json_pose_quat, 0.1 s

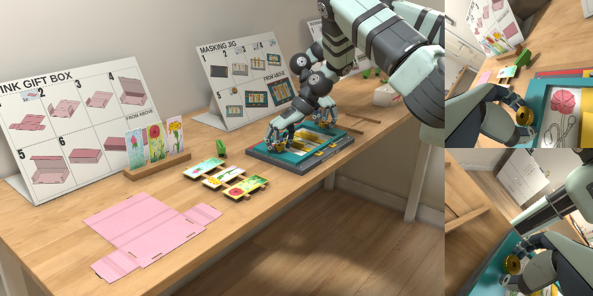R 475 -118 50, 0 0 -100, -100 5 0, 36, tips 13 15 104, 20 64 105, 6 64 106, -8 34 55. L 476 117 49, 0 0 -100, -54 -84 0, 35, tips 13 -16 104, 20 -63 106, 5 -63 105, -8 -34 56. Base. Camera -112 981 531, 62 -66 -43, -73 -68 0
{"right": {"position": [0.475, -0.118, 0.050], "rotation": [0.002, -0.689, 0.725, -0.001], "gripper": 0.036, "thumb": [0.013, 0.015, 0.104], "index": [0.020, 0.064, 0.105], "middle": [0.006, 0.064, 0.106], "ring": [-0.008, 0.034, 0.055]}, "left": {"position": [0.476, 0.117, 0.049], "rotation": [0.000, -0.960, 0.280, -0.002], "gripper": 0.035, "thumb": [0.013, -0.016, 0.104], "index": [0.020, -0.063, 0.106], "middle": [0.005, -0.063, 0.105], "ring": [-0.008, -0.034, 0.056]}, "base": [0.000, 0.000, 0.000]}

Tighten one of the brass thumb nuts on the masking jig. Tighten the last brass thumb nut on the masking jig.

{"right": {"position": [0.474, -0.119, 0.049], "rotation": [0.002, -0.688, 0.725, -0.001], "ring": [-0.008, 0.033, 0.054]}}
